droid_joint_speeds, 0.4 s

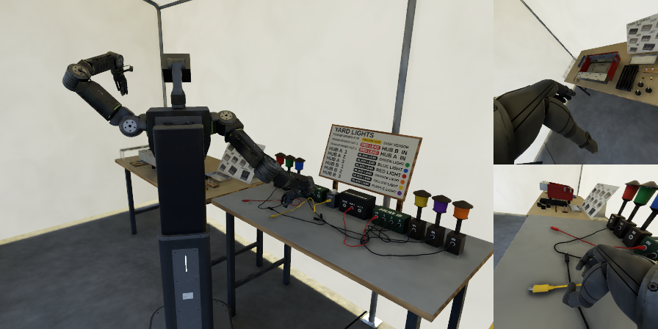R joints -53 26 51 79 108 -74 -64, 91 -503 875, 1 49 -87, 100 0 1, 15, tips 14 20 90, 14 59 92, 6 37 62, -8 34 55, -18 33 50. L joints -8 131 34 97 116 -70 30, 479 305 1435, 0 0 -100, -100 0 0, 81, tips 13 10 103, 18 -89 104, 3 -90 105, -11 -90 102, -24 -88 86. Torso joints 862. Base. Camera -1462 -54 1570, 95 -16 -28, -16 -99 0

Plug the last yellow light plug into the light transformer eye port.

[-0.12, 0.30, -0.37, -0.12, 0.22, -0.04, -0.45, 0.81, 0.000, 0.000, 0.000, 0.000, 0.000, 0.000, 0.000, 0.000, 0.000, 0.000, 0.000, 0.000, 0.000, 0.000, 0.000, 0.00, 0.00, 0.00, 0.00, 0.00, 0.00, 0.00, 0.00, 0.000, 0.000, 0.000, 0.000, 0.000, 0.000, 0.000, 0.000, 0.000, 0.000, 0.000, 0.000, 0.000, 0.000, 0.000, 0.001, 0.000, 0.000, 0.000]
